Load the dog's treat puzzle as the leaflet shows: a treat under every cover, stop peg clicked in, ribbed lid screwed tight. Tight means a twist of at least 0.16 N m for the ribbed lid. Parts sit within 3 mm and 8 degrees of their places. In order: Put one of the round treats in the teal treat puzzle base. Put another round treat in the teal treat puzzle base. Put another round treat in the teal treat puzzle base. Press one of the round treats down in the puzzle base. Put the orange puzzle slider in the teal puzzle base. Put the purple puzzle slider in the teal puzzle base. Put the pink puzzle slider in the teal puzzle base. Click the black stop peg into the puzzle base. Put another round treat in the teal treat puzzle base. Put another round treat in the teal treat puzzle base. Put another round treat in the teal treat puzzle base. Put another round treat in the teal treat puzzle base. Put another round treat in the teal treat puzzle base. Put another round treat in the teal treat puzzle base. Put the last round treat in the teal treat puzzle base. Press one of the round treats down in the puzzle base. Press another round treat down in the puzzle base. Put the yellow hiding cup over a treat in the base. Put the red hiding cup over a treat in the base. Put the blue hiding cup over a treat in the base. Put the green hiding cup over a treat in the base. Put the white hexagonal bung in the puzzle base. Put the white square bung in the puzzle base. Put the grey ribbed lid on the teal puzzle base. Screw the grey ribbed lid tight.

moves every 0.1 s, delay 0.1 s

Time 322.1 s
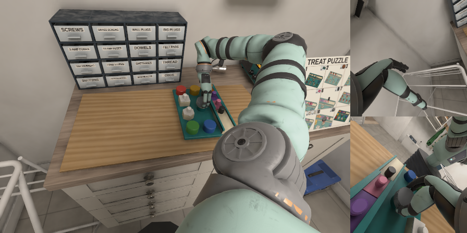C545 R539603377501600500482500402047t514510605i521569605m506569605e573533341 L384528258500600500578500437080t513510603i518411604m503410605e395510173 E448542

R500498499501549501500
R500498499501550501500
R500498499500540501500
R500498499500520501500
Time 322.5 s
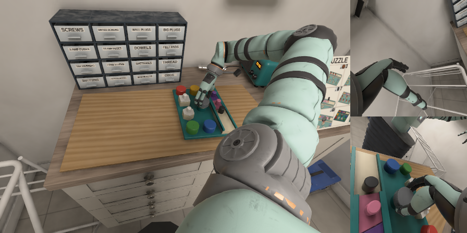C545 R539603377500600499420500440047t515510605i521568605m506569605e579525334 L384528258500600500578500437080t513510603i518411604m503410605e395510173 E448542

R500498499501505500500
hold
hold
R500498499500500500500
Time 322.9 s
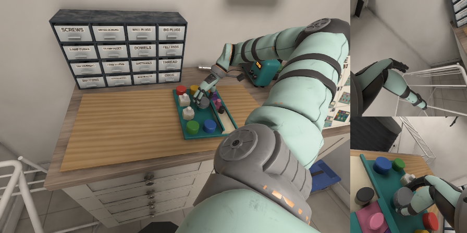C545 R539603377500600499414500449046t515510605i521568605m505569605e580524333 L384528258500600500578500437080t513510603i518411604m503410605e395510173 E448542

Rt498516498i498491499m500491499
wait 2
Rt499511499i499494500m500494499
Rt500503500i500499500m500499500
Rt500499500i500501500m500501500
Rt500499500i500501500m500501500
Rt500498500i500502500m500502500
Rt500498500i500502500m500502500
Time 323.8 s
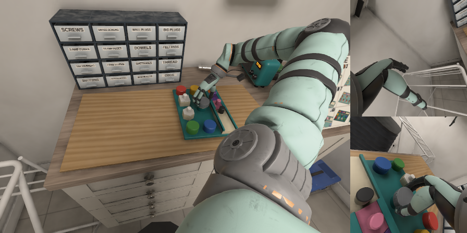C545 R539603377500600499414500449051t515507605i521571605m506571605e580524333 L384528258500600500578500437080t513510603i518411604m503410605e395510173 E448542

Rt499493500i500507500m500507500
Rt498492500i499508500m500507500
Rt498494500i499506500
hold
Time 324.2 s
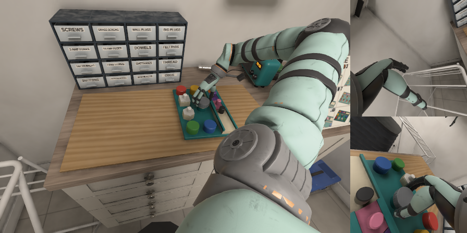C545 R539603377500600499414500449066t513500605i520578605m506578605e580524332 L384528258500600500578500437080t513510603i518411604m503410605e395510173 E448542

hold
hold
R500499498500497500500
R500499499501488500500
R500498499501477500500
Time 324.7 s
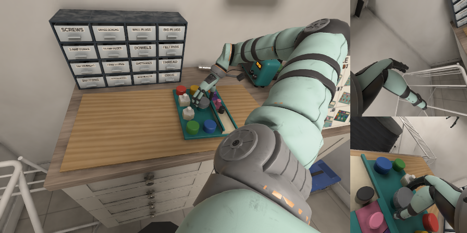C545 R539603377500600500419500442067t513499605i520579605m506579605e579525334 L384528258500600500578500437080t513510603i518411604m503410605e395510173 E448542

R500498499500464500500
R500499500500454500500
R500499500500450500500
R500498499500450499500
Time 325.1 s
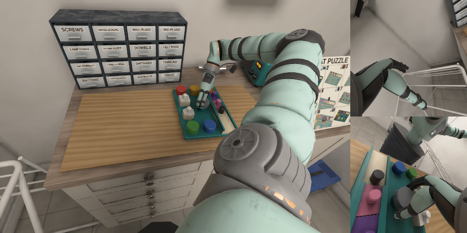C545 R539603377499600500470500404067t513499605i520579605m506579605e574533340 L384528258500600500578500437080t513510603i518411604m503410605e395510173 E448542

R500498498500450499500
R500498498500450499500
R500498499500450499500
R499498499500450499500
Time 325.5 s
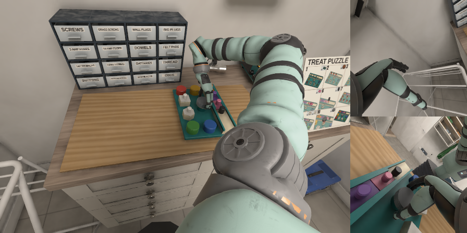C545 R539603377499600500536500407067t513499605i520579605m506579605e569536343 L384528258500600500578500437080t513510603i518411604m503410605e395510173 E448542

R500498499501450499500
R500498498500450500500
R500498498500450500500
R500498498500450500500
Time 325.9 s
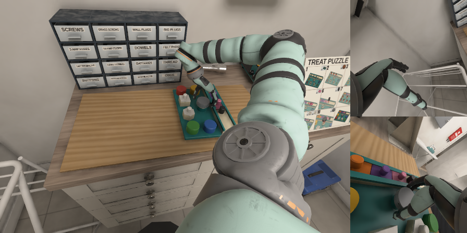C545 R539603377500600500595500468067t513499605i520579605m506579605e570532342 L384528258500600500578500437080t513510603i518411604m503410605e395510173 E448542

R500498498500451499500
R500498498501451500500
R500498498500451500500
R500498498500458500500
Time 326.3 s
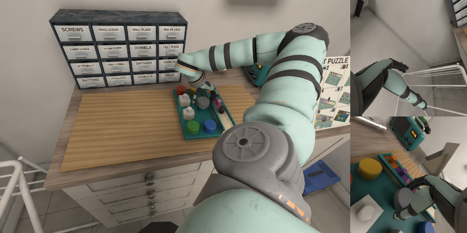C545 R539603377501600500590500543067t513499605i520579605m506579605e577526336 L384528258500600500578500437080t513510603i518411604m503410605e395510173 E448542

R500498498500477501500
R500498499500493501500
hold
hold
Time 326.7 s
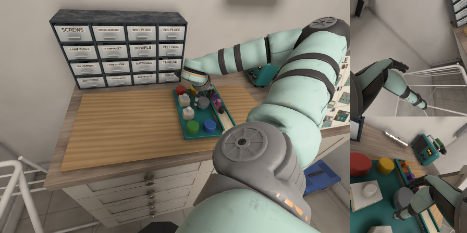C545 R539603377500600500579500562067t513499605i520579605m506579605e579524333 L384528258500600500578500437080t513510603i518411604m503410605e395510173 E448542

hold
Rt500499500m500499500
Rt500505500i500494500m500493500
Rt500510500i500489500m500488500
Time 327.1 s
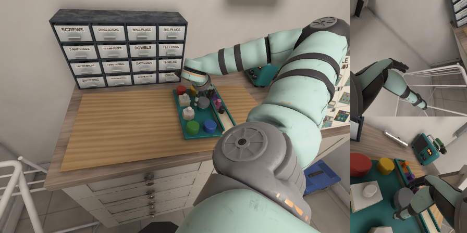C545 R539603377500600500579500561065t513500605i520578605m506577605e579524333 L384528258500600500578500437080t513510603i518411604m503410605e395510173 E448542

Ri500489500
Rt500509500i500496500m500495500
Rt500502500i500501500m500501500
Rt500502500i500498500m500497500
Rt500508500i499494500m500494499
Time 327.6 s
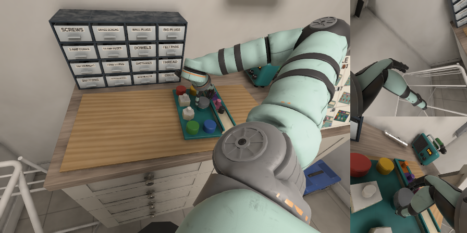C545 R539603377500600500579500561050t513508605i520570606m506571606e579524333 L384528258500600500578500437080t513510603i518411604m503410605e395510173 E448542

Rt501515498i499491499m500490498
hold
Rt501515498i500491499m500490498
R500498498500507500500m500490498
R500498499500517500500i499491499
R500499499500530500500t501515498
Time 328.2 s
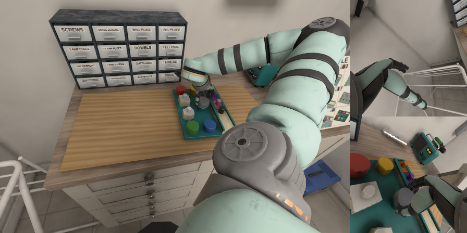C545 R539603377500600500584500554047t513509605i521568605m506570605e578525335 L384528258500600500578500437080t513510603i518411604m503410605e395510173 E448542

R500499499500542500500
R500499499500548500500
R500499499500550500500e482512514
R500499498500550500500
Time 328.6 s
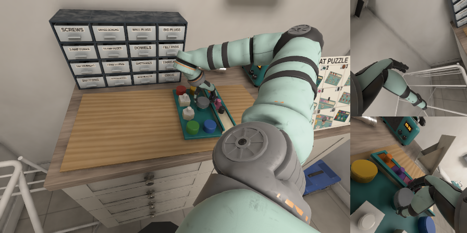C545 R539603377500600500600500493047t512509604i520568605m506569605e571531341 L384528258500600500578500437080t513510603i518411604m503410605e395510173 E448542

R500499498500550499500
R499499499500550499500
R499499499501550500500
R500499499501550500500t503515498
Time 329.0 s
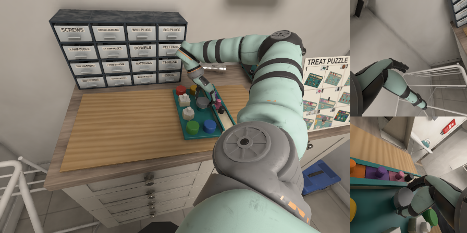C545 R539603377501600500574499432047t512509604i520568605m506570605e568534344 L384528258499600500578500437080t513510603i518411604m503410605e395510173 E448542

R500499499500550500500
R500499499500550501500
R500499499501550501500
R500499499501550500500
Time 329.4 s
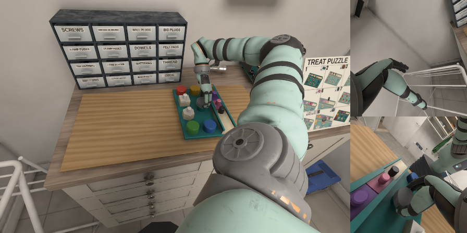C545 R539604377500600500496500400047t514509604i520569605m506569605e572535342 L384528258500600500578500437080t513510603i518411604m503410605e395510173 E448542

R501498499500550500500
R500498499500544501500
R500498499501536501500
R500498499501529500500
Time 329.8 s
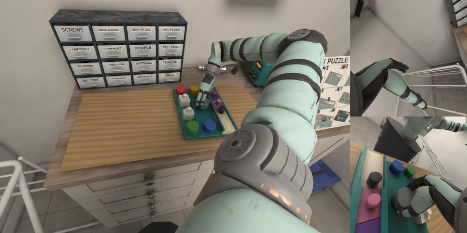C545 R539604377500600499434500425047t509509604i521568605m506569605e578528336 L384528258500600500578500437080t513510603i518411604m503410605e395510173 E448542

R501498499501524500500t508516499
R500498500501516501500
R500498501500507501500
R500498501t509516498m498490498
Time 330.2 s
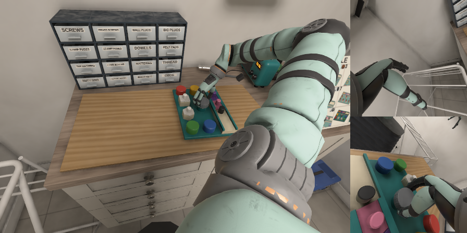C545 R539604377500600500415500447047t509509604i521568605m507569605e579524334 L384528258500600500578500437080t513510603i518411604m503410605e395510174 E448542

hold
R500499499500500500500t510516498
hold
hold
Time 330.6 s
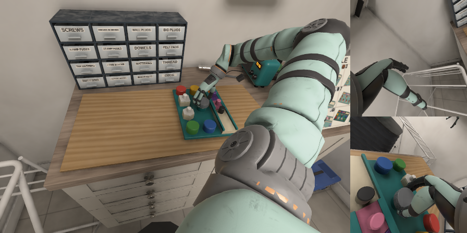C545 R539604377500600499416499446047t511509604i521567605m506569605e579524333 L384528258500600500578500437080t513510603i518411604m503410605e395510173 E448542

hold
hold
R500498499500500500500t509516498
hold
hold
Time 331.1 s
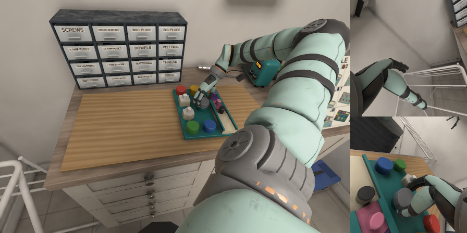C545 R539604377500600498416499445047t513509604i521567605m506569605e579525333 L384528258500600500578500437080t513510603i518411604m503410605e395510173 E448542

hold
Rt505510499i498495499m499494499
R500498500501503500500t501502500i500499500m500499500
R500497501502504500500t500499500i500501500m500501500
Rt500499500i500501500m500501500
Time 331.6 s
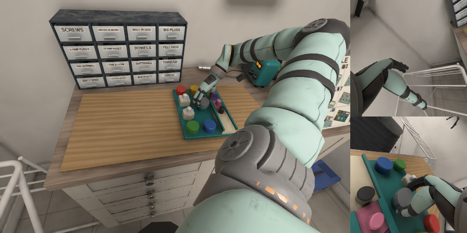C545 R539603377500600500415500448049t513508604i521569605m506570605e579524333 L384528258500600500578500437080t513510603i518411604m503410605e395510173 E448542

Rt500498500i500501500m500502500
Rt500497500i500502500m500502500
Rt500493500i499508500m500507500
Ri499511500m500507500
Ri499507500
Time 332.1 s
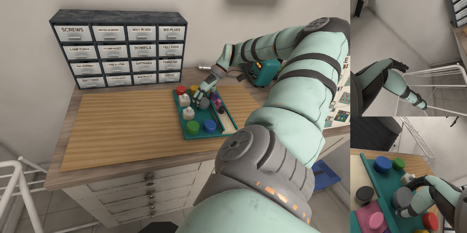C545 R539603377500600500414500448059t513503604i521575605m506575605e580524333 L384528258500600500578500437080t513510603i518411604m503410605e395510173 E448542

Ri499502500
hold
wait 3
R500496499
R500490499
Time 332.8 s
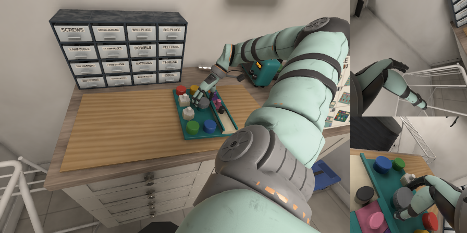C545 R539603377500600500414500448066t513500604i520579605m506578605e580524333 L384528258500600500578500437080t513510603i518411604m503410605e395510173 E448542

R500483498
R500474495
R500466493
R500460489
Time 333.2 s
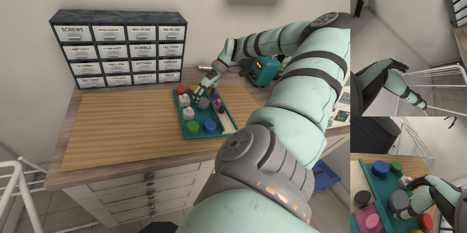C545 R539595376500600500414500448066t513500604i520579605m506579605e581518329 L384528258500600500578500437080t513510603i518411604m503410605e395510173 E448542

R500460486
R500465486
R500474488
R500483492
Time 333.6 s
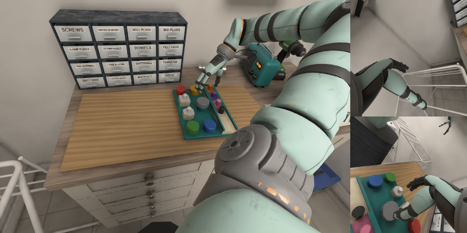C545 R539579371500600501414500448066t513500604i520579605m506579605e582510322 L384528258500600500578500437080t513510603i518411604m503410605e395510173 E448542

R500491495
R500496497
hold
hold
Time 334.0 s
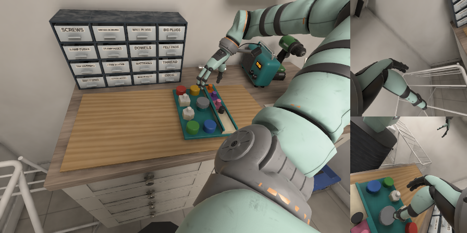C545 R539576370500600500414500448066t513500604i520579605m506579605e582509320 L384528258500600500578500437080t513510603i518411604m503410605e395510173 E448542

hold
hold
hold
hold
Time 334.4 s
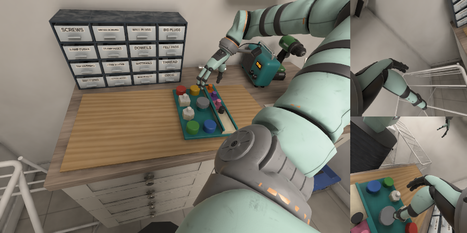C545 R539576370500600500414500448066t513500604i520579605m506579605e582509320 L384528258500600500578500437080t513510603i518411604m503410605e395510173 E448542

hold
hold
hold
hold
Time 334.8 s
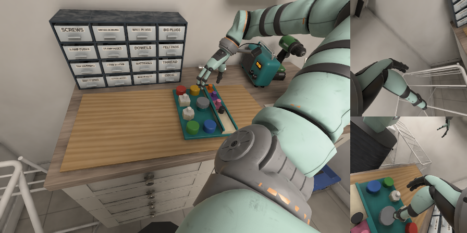C545 R539576370500600500414500448066t513500604i520579605m506579605e582509320 L384528258500600500578500437080t513510603i518411604m503410605e395510173 E448542

done
